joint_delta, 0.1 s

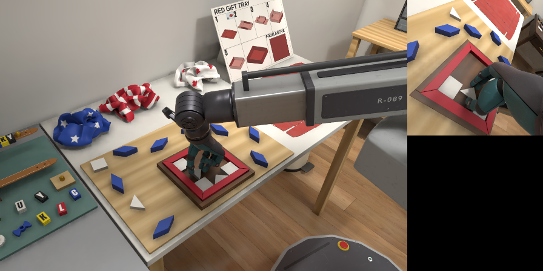R joints -58 77 125 -13 -91 138, 386 460 840, -6 30 -95, 19 -93 -30, 29, tips 15 25 122, 24 70 123, 6 69 123, -8 29 70, -18 31 63. Torso joints 701. Base. Camera -166 784 1492, 66 -40 -64, -49 -87 4

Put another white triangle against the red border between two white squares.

R504502496519520496499t500500500i499500500m500500500r500501503l500501503 B500500500
